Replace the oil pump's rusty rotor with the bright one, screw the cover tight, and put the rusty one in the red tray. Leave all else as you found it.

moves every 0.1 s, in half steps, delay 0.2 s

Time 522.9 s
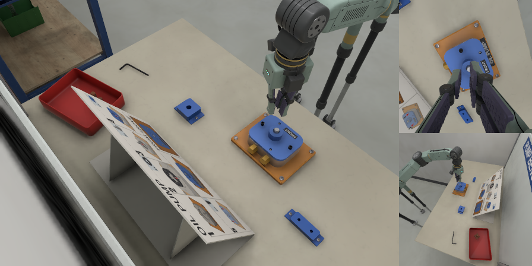C555 R544653377500600500594500534013e610615434

R487536513501408501500e507500501
R491534511501424501500
R494532508500448500500
R496530504500472500500
R499528501499488501500
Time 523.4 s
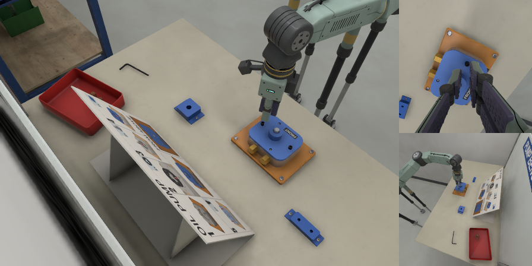C555 R540664381500600500529500596013e612616434

R500526500
R500522500500500500500
R497518500500502500494
R500512500
R500506500500500500500
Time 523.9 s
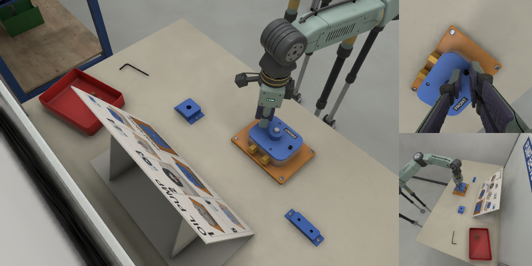C555 R540671381500600500520500598013e614618433

hold
hold
hold
R500502500500548500500e500502500
R499502501500596500500
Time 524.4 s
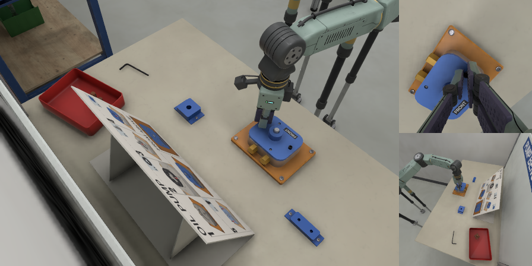C555 R540672381500600500521500598006e614619433

R499502501500616500500e499516493
R499502501500616500500
R499502501500618500500e500518494
R499502501500616500500
R499502501500614500500e501516496
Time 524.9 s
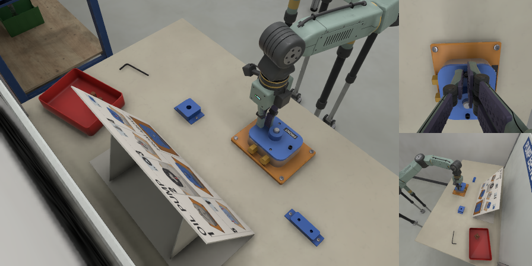C555 R539672382500600500590500544006e614623432

R500502503500614500500
R500502503500614500500e499510496
R501502501501614499500
R501502501501614499500e500514497
R501502501500618500500
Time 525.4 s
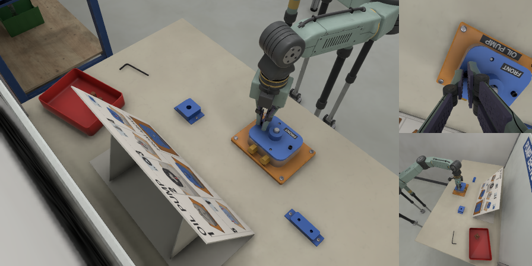C555 R539672382500600500581500442006e614627431

R501502501500618500500e504512499
R501502501500614500500
R501502501501616499500e497510497
R501502501501618499500
R501502499500616500500e501510499
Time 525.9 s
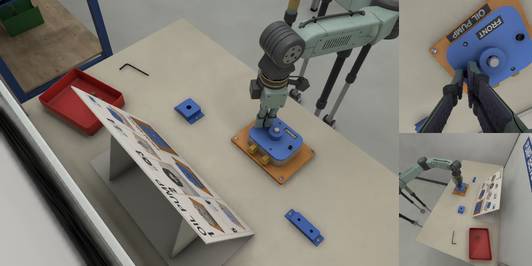C555 R540672382500600499485499401006e614630430

R501502499501618501500
R501502499500614500500e497506497
R501502499500616500500
R500502500500614500500e504484504
R500502500500616500500e500478503
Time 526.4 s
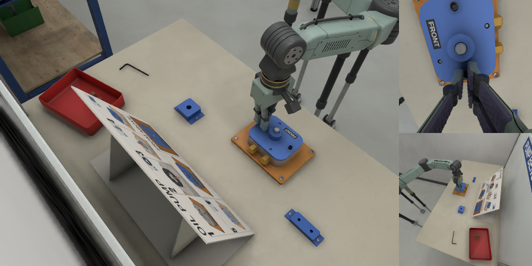C555 R540672382500600500406500467006e614633429

R500502500500614500500
R499502499501610499507e496506499
R500502500500568500500
R500502500500524500500
hold
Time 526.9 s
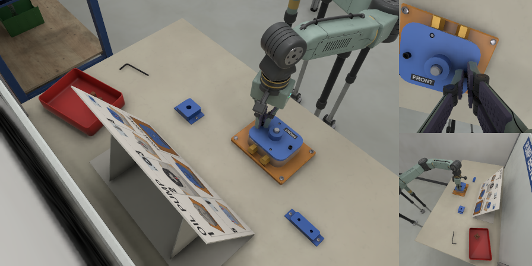C555 R540672382500600500419500559006e614631430

hold
hold
R500498500500450500500
R500498500500402500500e503492503
R501500501500386500500
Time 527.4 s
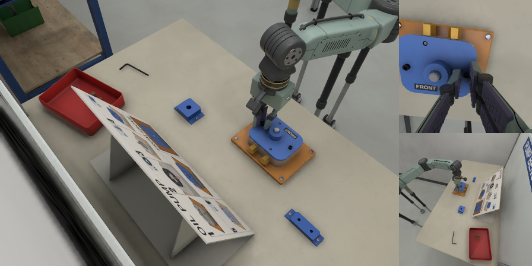C555 R540673382500600500423500564013e614631430

R500500503500384500500e503488503
R499500501500386500500
R499500501500386500500e500488503
R497502503500382500500
R494500503500386500500e497486503
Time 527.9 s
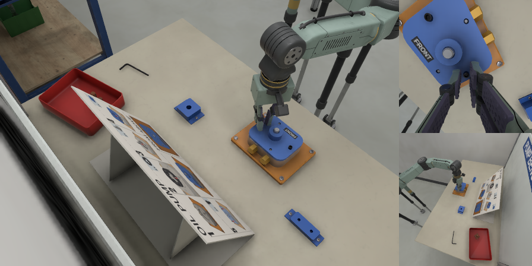C555 R540672382500600500407500462013e614628430

R494498503500386500500
R497500500500384500500e497484503
R500500497500384500500
R503500497500386500500e503484506
R503500500500384500500
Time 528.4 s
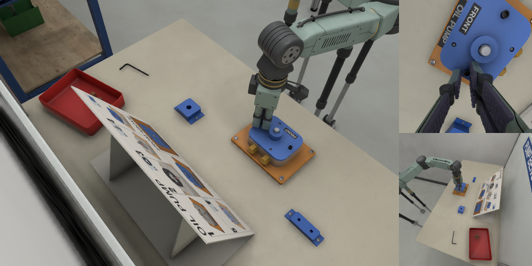C555 R539672382500600500490500400013e614625431

R503500500500382500500e500480506
R501500501500382500500
R501500501500386500500e501482507
R500500503500384500500
R497500503500386500500e499480507
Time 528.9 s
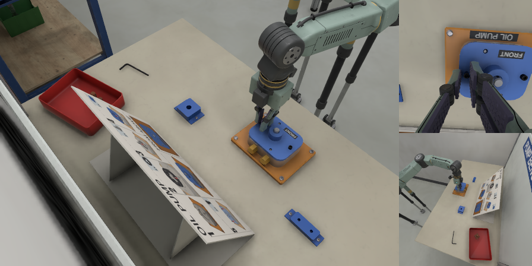C555 R539673382500600500584500446013e614620433

R497500500500384500500
R499498499500384500500e497498500
R500500494500386500500
R501500493499386501500
R501500496499384501500e501502499
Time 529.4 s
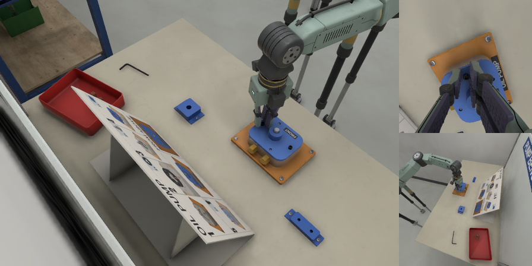C555 R539672382500600500587500549013e613617433

R503500497500392500494
R501500499500430500500
R500500500
hold
hold
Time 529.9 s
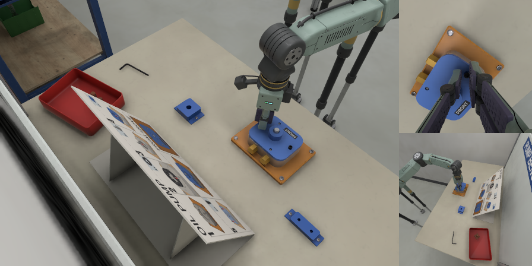C555 R540672381500600500522500598009e613617433

hold
R500500500500548500500
R499500501500596500500
R499500501500614500500e501520493
R499500501500618500500
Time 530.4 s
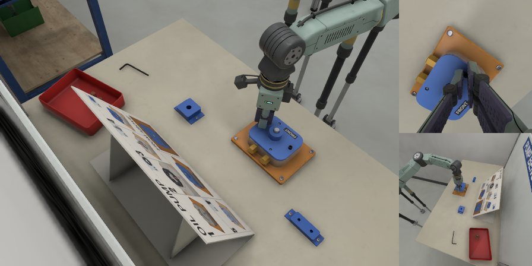C555 R540672381500600500543500590006e614619433

R499502501500614500500e501516496
R499502501500614500500
R500502503500616500500e501514496
R500502503500616500500
R500502503501616499500e500514497
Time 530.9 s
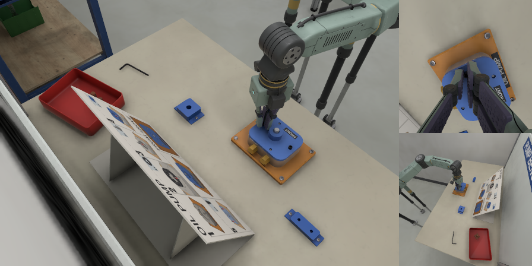C555 R539672382500600500600500503006e614624431

R501502501501616499500
R501502501500616500500e499510496
R501502501500614500500
R501502501500614500500e504512499
R501502501500616500500
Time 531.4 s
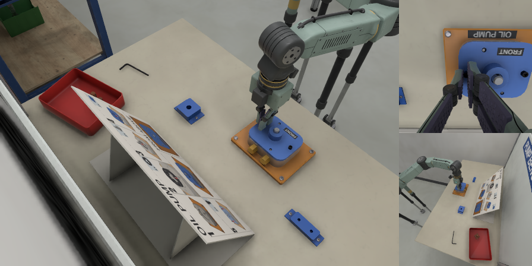C555 R540672382500600500548500412006e614628430

R501502501501618499500e501514499
R503502500501614499500
R503502500500616500500e500508497
R501502499500616500500
R501502499501614499500e500506500
